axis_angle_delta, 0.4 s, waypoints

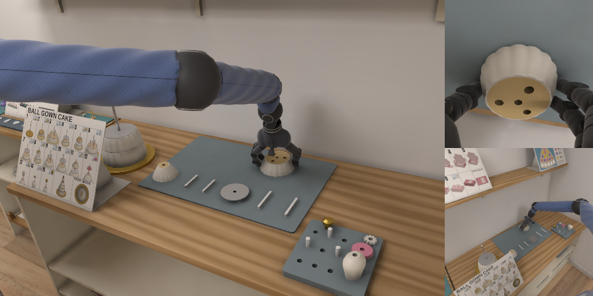R 963 -580 33, 36 11 -93, -25 97 1, 103, tips 0 -65 177, 15 64 178, -15 58 178. Base. Camera -150 -1113 788, 72 49 -49, 52 -85 -10

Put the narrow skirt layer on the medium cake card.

position: 0.1 -0.2 0.9; rotation: -0.92 -0.39 0.06 1.0; gripper: 8.8; thumb: 0.0 2.8 -0.2; index: 0.0 -2.4 0.0; middle: 0.0 -2.7 -0.2
base: 0.0 0.0 0.0
